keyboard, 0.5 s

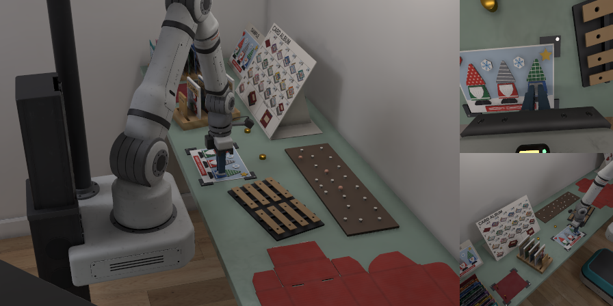R -25 1011 1729, 1 100 1, 28 0 -96, 6. Base. Camera 1035, 0 48 87, 100 0 0

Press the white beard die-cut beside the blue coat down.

> f4 z2
